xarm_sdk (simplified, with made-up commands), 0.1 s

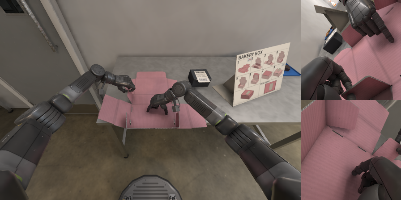R 487 -36 814, 1 1 -100, 16 99 1, 66, tips 16 -10 123, 16 99 125, 6 44 74, -10 41 66, -22 39 60. L 610 124 857, 20 -24 -95, -5 97 -26, 0, tips 18 -35 105, 20 -49 106, 6 -44 72, -10 -40 64, -21 -39 57. Base. Head 0 48. Camera 83 0 1397, 65 0 -76, 0 -100 0
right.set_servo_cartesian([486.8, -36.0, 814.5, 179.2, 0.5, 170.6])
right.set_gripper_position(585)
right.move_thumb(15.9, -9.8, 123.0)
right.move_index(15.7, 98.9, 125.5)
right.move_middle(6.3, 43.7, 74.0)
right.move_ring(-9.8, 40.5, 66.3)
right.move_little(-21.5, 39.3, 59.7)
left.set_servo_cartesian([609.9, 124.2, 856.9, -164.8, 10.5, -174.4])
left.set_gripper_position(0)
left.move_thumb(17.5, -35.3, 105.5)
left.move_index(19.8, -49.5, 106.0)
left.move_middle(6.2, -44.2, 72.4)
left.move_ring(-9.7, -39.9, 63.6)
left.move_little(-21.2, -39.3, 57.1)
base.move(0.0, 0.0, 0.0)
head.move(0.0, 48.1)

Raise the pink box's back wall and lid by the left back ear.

right.set_servo_cartesian([484.4, -39.4, 800.0, 180.4, 0.1, 170.4])
right.set_gripper_position(453)
right.move_thumb(16.5, -4.7, 123.9)
right.move_index(15.5, 87.3, 127.5)
right.move_middle(6.3, 43.7, 74.1)
right.move_ring(-9.8, 40.5, 66.4)
right.move_little(-21.3, 39.3, 59.7)
left.set_servo_cartesian([586.3, 117.5, 865.5, -167.7, 12.2, -174.4])
left.move_thumb(20.5, -59.3, 90.5)
left.move_index(23.8, -30.5, 91.0)
left.move_middle(6.2, -44.2, 69.3)
left.move_ring(-9.7, -39.9, 60.6)
left.move_little(-20.3, -39.3, 55.3)
base.move(0.1, 0.1, 0.0)
head.move(-0.2, 47.9)
